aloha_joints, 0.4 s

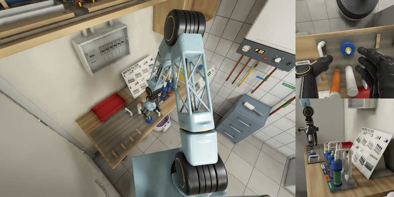R joints 5 48 11 122 -23 12 -91, 576 58 123, -2 6 -100, -44 90 6, 71, tips 0 -45 176, 30 43 178, 0 49 178, -30 43 178. Torso joints 779. Camera 14 190 1044, 61 -12 -78, -19 -98 0
[0.084, 0.840, 0.187, 2.131, -0.393, 0.212, -1.596, 0.47, 0.000, -0.045, 0.176, 0.030, 0.043, 0.178, 0.000, 0.049, 0.178, -0.030, 0.043, 0.178, 0.779]

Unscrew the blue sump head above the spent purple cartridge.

[0.075, 0.777, 0.107, 2.083, -0.102, 0.266, -1.227, 0.44, 0.000, -0.045, 0.176, 0.030, 0.044, 0.178, 0.000, 0.044, 0.178, -0.030, 0.043, 0.178, 0.780]
